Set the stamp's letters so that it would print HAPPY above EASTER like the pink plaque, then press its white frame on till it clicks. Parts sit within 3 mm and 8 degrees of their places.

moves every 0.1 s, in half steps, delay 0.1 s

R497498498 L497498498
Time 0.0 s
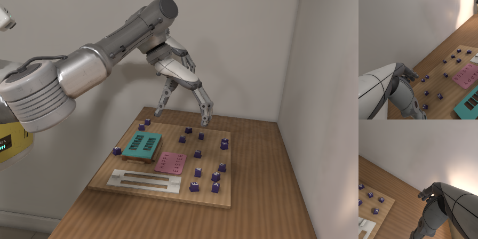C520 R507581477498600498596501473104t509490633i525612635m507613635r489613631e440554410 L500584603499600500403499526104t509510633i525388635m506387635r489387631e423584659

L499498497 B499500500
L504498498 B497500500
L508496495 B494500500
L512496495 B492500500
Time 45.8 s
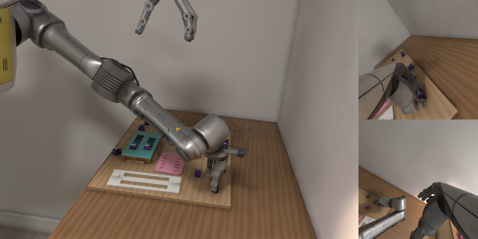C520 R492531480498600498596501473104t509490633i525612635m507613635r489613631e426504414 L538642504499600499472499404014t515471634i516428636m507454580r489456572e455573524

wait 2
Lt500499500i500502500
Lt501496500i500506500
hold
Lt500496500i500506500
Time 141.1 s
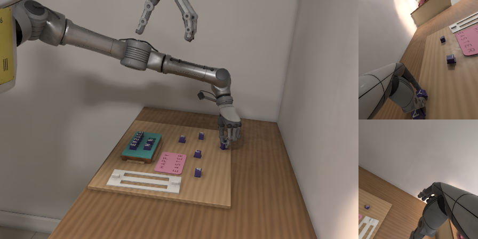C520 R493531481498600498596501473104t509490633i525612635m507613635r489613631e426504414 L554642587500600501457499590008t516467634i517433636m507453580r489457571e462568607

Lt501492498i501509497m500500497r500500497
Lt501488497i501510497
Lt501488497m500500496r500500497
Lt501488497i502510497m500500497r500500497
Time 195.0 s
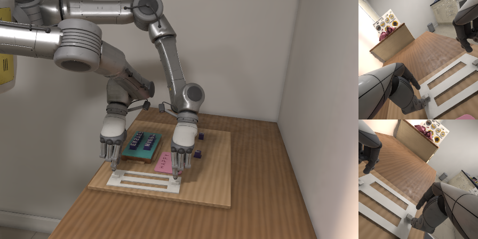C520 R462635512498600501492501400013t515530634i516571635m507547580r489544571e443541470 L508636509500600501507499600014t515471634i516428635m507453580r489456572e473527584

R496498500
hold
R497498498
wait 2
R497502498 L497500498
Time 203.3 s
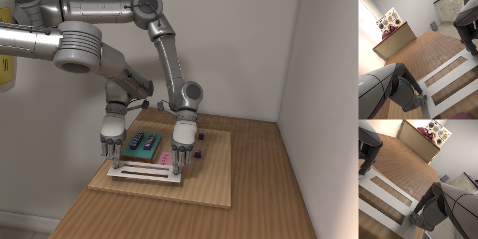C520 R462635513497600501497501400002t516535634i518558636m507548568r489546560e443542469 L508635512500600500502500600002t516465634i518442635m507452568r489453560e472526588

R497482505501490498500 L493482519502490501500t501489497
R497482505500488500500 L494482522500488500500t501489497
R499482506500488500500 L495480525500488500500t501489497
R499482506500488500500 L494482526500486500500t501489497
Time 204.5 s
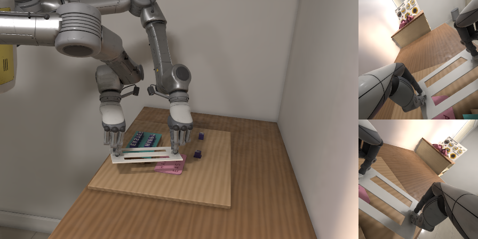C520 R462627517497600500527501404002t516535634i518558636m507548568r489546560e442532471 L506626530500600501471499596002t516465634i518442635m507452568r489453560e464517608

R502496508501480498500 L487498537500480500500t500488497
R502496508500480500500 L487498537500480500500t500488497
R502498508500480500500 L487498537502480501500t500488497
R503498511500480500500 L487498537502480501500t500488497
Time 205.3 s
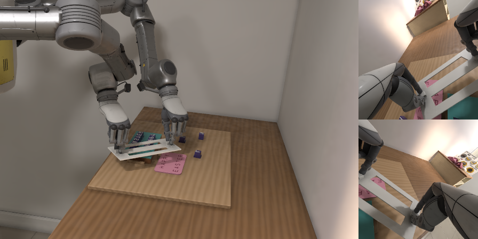C520 R463627522498600500554501416002t516535634i518558636m507548568r489546560e442528473 L502626547500600501445499583002t516465634i518442635m507452568r489453560e454520626

R506496513501480498500 L482498538500480500500t500488496
R506498513501480498500 L482498538500478500500t500489497i502510496
R506500513502478501500 L482498538500478500500t500489497
R508498514500478500500 L483498536500480500500t500489497
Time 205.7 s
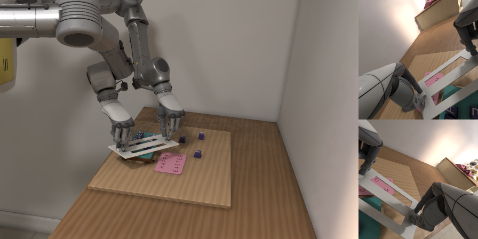C520 R465627525498600499566501425002t516535634i518558636m507548568r489546560e441527474 L499626556499600501432499574002t516465634i518442635m507452568r489453560e448521635

R508498514501480498500 L481496535500480500500t500489497
R507498516501480498500t503512497r500501500 L481498535500480500500t500489497
R507498516502480501500t503512497 L480498534500480500500t500489497
R509498517500480500500t503512497 L481498533500480500500t500489497
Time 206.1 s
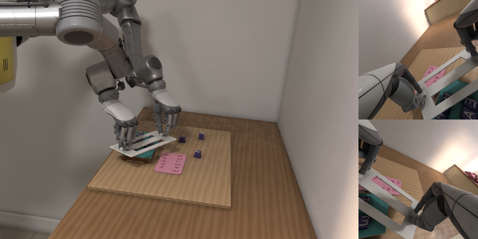C520 R467627528498600499577501437002t516535634i518558636m507548568r489546560e441526475 L496626564499600501422499562002t516465634i518442635m507452568r489453560e441523642

R509498517501482498500t503511497 L482500531502480501500t500489497
R508496518501482498500t504511497 L483498529502482501500t500489497
R508496518501480498500t504511497 L481498528500482500500t500489497
R508498518502482501500t504512497 L481498528500482500500t500489497
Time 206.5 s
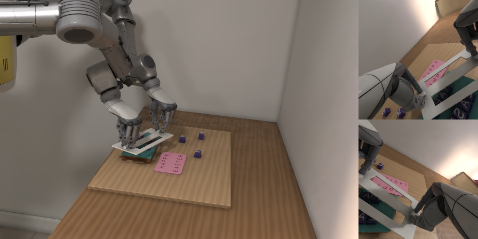C520 R469627532498600498586501448002t516535634i518558636m507548568r489547560e441525475 L492626572499600501414498550002t516465634i518442635m507452568r489453560e435523646

R506498517502482501500t504512497 L482498526500482500500t500489497
R507498516501484498500t504512497 L483496525500484500500t500489497
R510498515501484498500t504511497i501489496 L481496524500484500500t500488497
R507498516502484501500t504511497 L482496522500484500500t500488497e489494507
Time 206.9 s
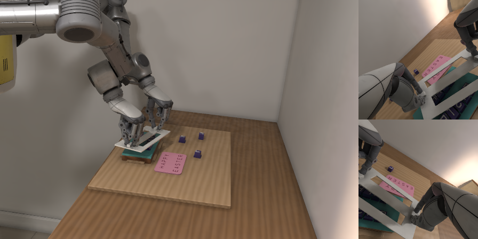C520 R471627536498600498592501460002t516535634i518558636m507548568r489547560e441525476 L489626578499600501408499538002t516465634i518442635m507452568r489453560e430523650

R505498515502486501500t504511497 L483496520500486500500t500489497
R505498515501486498500t504511497 L484498519500486500500t500489497
R504500516501486498500t504511497 L484502519500486500500t500489497
R504500516501488498500t504511497 L487502518500488500500t500489497
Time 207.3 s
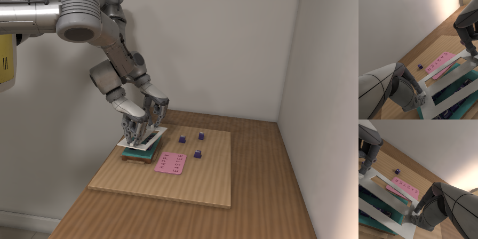C520 R473627539498600498596501471002t516535634i518558636m507548568r489547560e441524476 L486626583499600500404499528002t516465634i518442635m507452568r489453560e427522652

R505502515500490500500t504511497 L488502516500490500500t500489497
R505502512502490501500t504511497 L487502513500490500500t500489496
R505502512503490499500t504511497 L488502512500490500500t500489496
R503502511501492498500t504511497e501518498 L489502510500492500500t500489497
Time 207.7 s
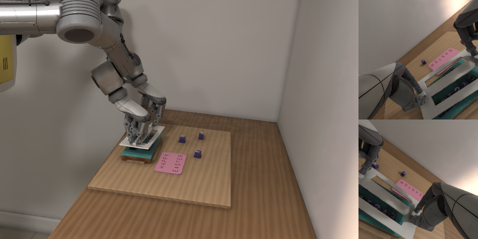C520 R474628543498600498598502480002t516535634i518558636m507548568r489547560e441525477 L483627588499600500402499519002t516465634i518442635m507452568r489453560e424522654

R501502510500494500500t504511497 L489502510500492500500t500489497
R501500510500494500500t504511497e503524495 L490502508500494500500t500489497
R502500508t504511497 L492500505500496500500t501489497
R501502505501498498500t504511497e502520497 L495502501t501489497
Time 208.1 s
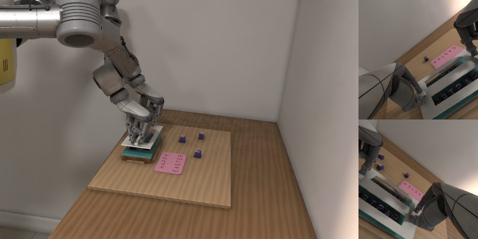C520 R475628545498600497599502485002t516535634i518558636m507548568r489547560e441529476 L482628591499600500401499513002t516465634i518442635m507452568r489453560e422523655

R500502504501498498500t504511497 L495502501500498500500t501489497
R498502503t504511497 L496500500t501489497
R495500504t504511497e500518496 Lt501489497
Rt504511497 L499498497t501489497
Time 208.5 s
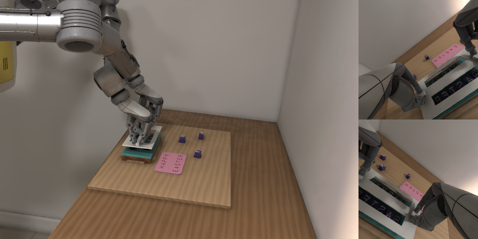C520 R476629546499600498599501487002t516535634i518558636m507548568r489547560e441531476 L481629592499600500401499512002t516465634i518442635m507452568r489453560e422523655

R496498500502500501500t504511497 Lt501489497
Rt504511497 Lt501489497
R497498501500500500500t504511497 Lt501489497
R497498501t504511497 Lt501489497
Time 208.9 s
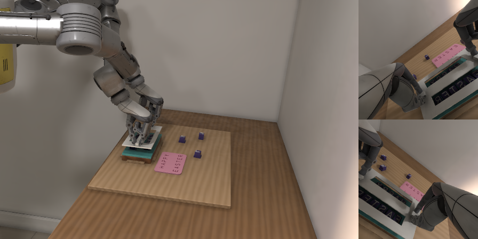C520 R476629546498600498599502487002t516535634i518558636m507548568r489547560e442533475 L481629592499600500401499512002t516465634i518442635m507452568r489453560e422523655

Rt504511497 Lt501489497
R497500501 L498498496t501489497
R498504499 L498500496502500501500
R498506499502500501500 L498502496
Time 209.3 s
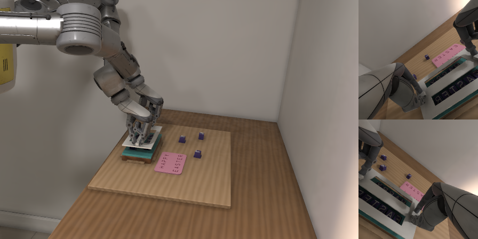C520 R476629547498600498599501487002t516535634i518558636m507548568r489547560e442533475 L481629592499600500401499512002t516465634i518442635m507452568r489453560e422523655

R498508499 L498504496
R498508499 L499506497501498498500
R498506499 L498506499
R498504499 L497504498500500500500
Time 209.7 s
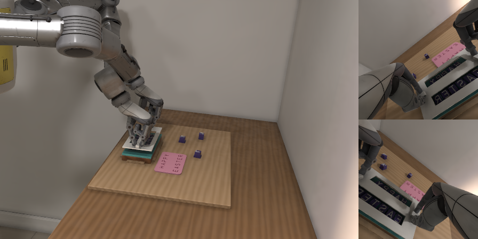C520 R476631547498600498599502487002t516535634i518558636m507548568r489547560e442534475 L481630592498600501401498511002t516465634i518442635m507452568r489453560e423524655

R496504500e501524494 L497502498
R496502500
hold
hold
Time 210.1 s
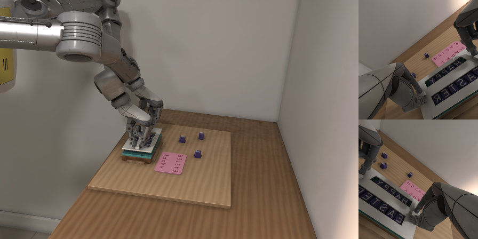C520 R476632547498600498599502487002t516535634i518558636m507548568r489547560e442537474 L481631592498600501401498511002t516465634i518442635m507452568r489453560e423524655

hold
L497498498
R498500499e501512498 L499500497
Re501520494 L499502497e508500495
R497502498e501524491 L498502496
R497502498500500500500 L498502496
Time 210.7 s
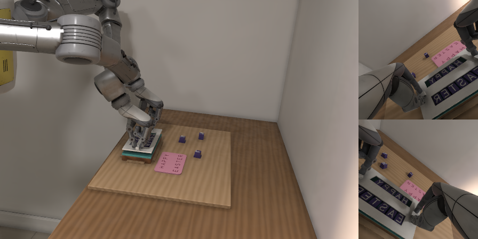C520 R476633547498600498599502487002t516535634i518558636m507548568r489547560e442539473 L481632592498600501401498511002t516465634i518442635m507452568r489453560e424525654

R496502500 L497504498
R496504500e499516502 L496504500
R497504501 L497504498
R498504499e499524497 L498506496
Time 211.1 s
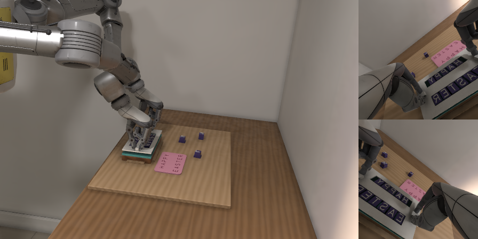C520 R476634547498600498599502487002t516535634i518558636m507548568r489547560e442541472 L481633592498600501401498511002t516465634i518442635m507452568r489453560e425525654

R497504498e500528493 L498506496
R497504498 L498504496
R498504499 L497502498
R497504501
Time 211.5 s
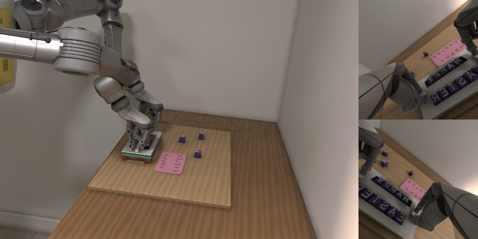C520 R476635546497600498599502487002t516535634i518558636m507548568r489547560e442545471 L482635592498600501401498511002t516465634i518442635m507452568r489453560e426526654

R497502501 L498502499
L498502499
R497502498
L497500498t502488497i501509497
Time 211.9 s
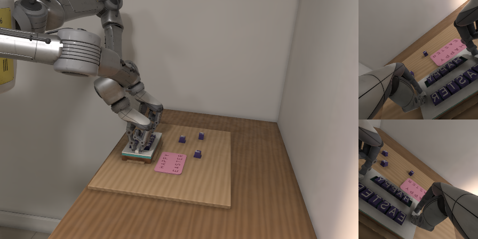C520 R476636547498600498599502487002t516535634i518558636m507548568r489547560e442546471 L482635592498600501401498511002t516465634i518442635m507452568r489453560e426526653

R498502499
R498498499 L498496499
hold
Lt501490497i501511496
hold
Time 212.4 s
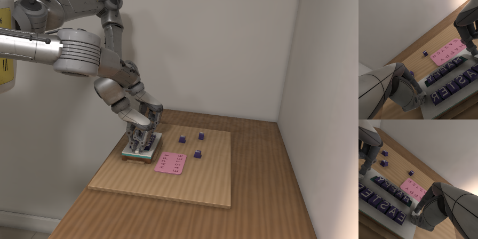C520 R476636547498600498599502487002t516535634i518558636m507548568r489547560e442546471 L481636592498600501401498511002t516464634i518441636m507452568r489453560e426526653

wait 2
R496500500 L497500498
R496504500 L497504498
R497508498 L497508498
L497510498499500502500
hold
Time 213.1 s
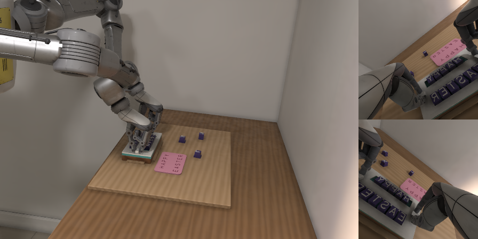C520 R476636547498600498599502487002t516535634i518558636m507548568r489547560e442546471 L482636592499600501401499511002t516465634i518442635m507452568r489453560e426527653

R497510501 L497508498
hold
Lt501489497i502509497
R496508500
hold
Lt501489497
Lt501489497
Lt501489497
Lt501489497
L497506498t501489497
Lt501489497
Lt501489497
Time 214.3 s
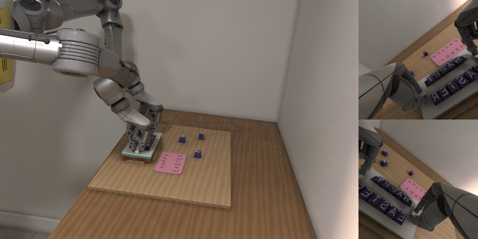C520 R476636547498600498599502487002t516535634i518558636m507548568r489547560e442546471 L482636592498600501401498511002t516465634i518442635m507452568r489453560e426527653

Lt501489497
Lt501489497
Lt501489497
R496506500e498518499 Lt501489497
R496504500 L498504496t501489497
Re499522495 L496502495t501489497
R497502501 L496500495t501488497
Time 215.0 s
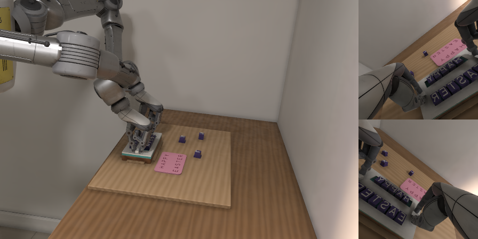C520 R476636547498600498599502487002t516535634i518558636m507548568r489547560e442547471 L482636592498600501401498511002t516465634i518442635m507452568r489453560e426526653

R497500498 L497498498t501488497
R497500498 Lt501489497
hold
hold
Lt501489496i501511496
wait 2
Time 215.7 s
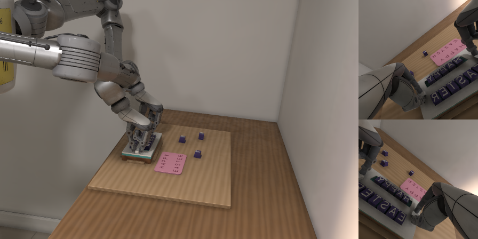C520 R476636547498600498599502487002t516535634i518558636m507548568r489547560e442549470 L482636592498600501401498511002t516465634i518441636m507452568r489453560e426526654

Lt501489497i502510497
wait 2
R498498499 L498498496t501489497i501510496
R498496499 L498496496t501489497
Lt501489497i502511496
R497494498 L497496498t501489497
Lt501489497
Lt501489497i501511496
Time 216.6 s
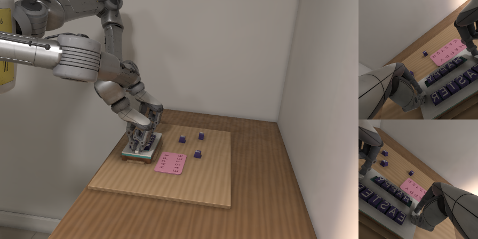C520 R476636547497600498599502487002t516535634i518558636m507548568r489547560e442549469 L481635592498600501401498511002t516465634i519441636m507452568r489453560e426526654

Lt501489497
Lt501489497
Lt501489497
Lt501489497
Lt501489497
Lt501489497
Lt501489497
Lt501489497
Rt501509497i501492497 Lt500492498i501508497
Rt500503499i500497499 Lt500497499i500503499
Rt500499500i500501500 Lt500501500i500499500
hold
Rt500499500i500501500 Lt500501500i500499500
Rt500499500 Li500499500
Rt500497500i500503500 Lt500503500i500497500
Rt499494500i499508499m500499503r500499503 Lt499506500i499492500m500501503r500501503
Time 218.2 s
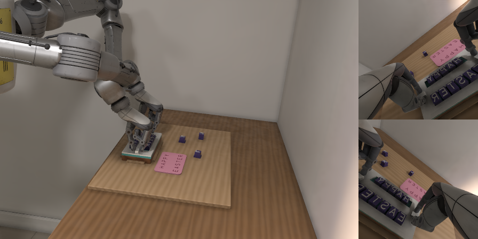C520 R476636547498600498599502487005t516533634i517560636m507548568r489547560e442548469 L481635592498600501401498511005t516467634i517439636m507452568r489453560e426526654

Rt499492500i499513500m500499505r500499505 Lt499509500i499487500m500503505r500503506
Rt499490500i499514500m500499508r500499506 Lt498510500i499486500m500501508r500503507
Rt498490500i499513500m500499507r500499506 Lt498511500i499487500m500500505r500502507
Rt498489500i499512500m500501504r500498505 Lt498511500i499489500m500500503r500501505
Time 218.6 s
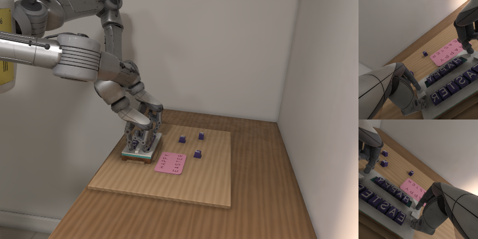C520 R476636547498600498599502487018t514525634i517572636m507547573r489546565e442548469 L481635592498600501401498511018t514475634i517427636m507454573r489456566e426526654

Rt498489500i499511500m500500502r500498504 Lt498511500i500489500m500500502
Rt498489500i500511500m500500502 Lt498511500i500489500m500500504r500500502
Rt498489500i500511500m500500503 Lt498511500i500489500
Rt498489500i500511500m500500503 Lt498511499i500489499
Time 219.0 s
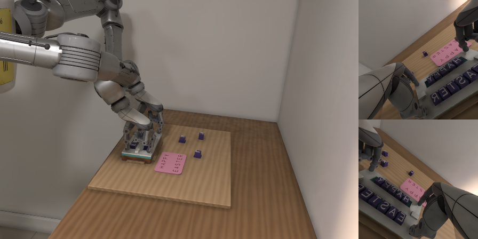C520 R476636547498600498599502487039t512512634i516586636m507547578r489543571e442548469 L481635592498600501401498511039t512488634i516413636m507453577r489457571e426526654

Rt498489499i500511500 Lt498511499i500489499
Rt498489499i500511500 Lt498511500i500489500
Rt498489499i500511500 Lt498511499i500489500m500500501
Rt499492499i501510499 Li501491499
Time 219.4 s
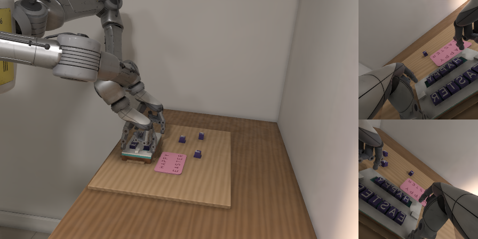C520 R476636547498600498599502487060t510498634i516601636m507547580r489543571e442548469 L481635592498600501401498511061t510503634i516398635m507453580r489457571e426526654

Ri501507498 Li501493499
Li500496499
Lt500501500
hold
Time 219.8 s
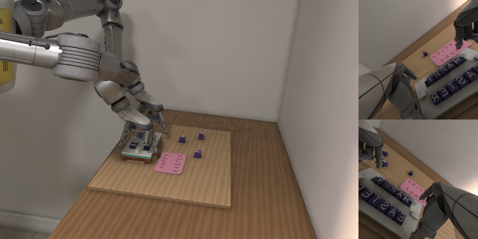C520 R476636547498600498599502487071t509490633i517609635m507547580r489543571e442548469 L481635592498600501401498511073t509510633i517388634m507453580r489457571e426526654

hold
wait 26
L498496499
R498496499 L498494499
R498494499 L498494499
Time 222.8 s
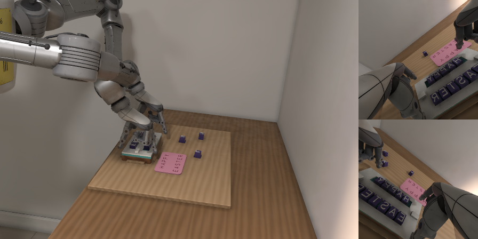C520 R476636547498600498599502487071t509490633i517608636m507547580r489543571e442548469 L481635592498600501401498511074t509510633i516388634m507453580r489457571e426526654

R497492498 L498492499
R497488498 L497486498
R498482499 L497482498
R497476498 L498476499
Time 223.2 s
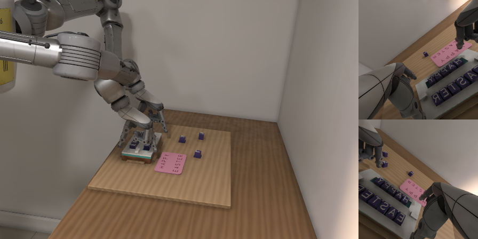C520 R476634547498600498599502487071t509490633i517608636m507547580r489543571e442547469 L482634592498600501401497511074t509510633i516388634m507453580r489457571e425525654

R496472495e501492494 L501472498
R494468490 L500464500
R496462484 L499460502
R494458475 L500456507
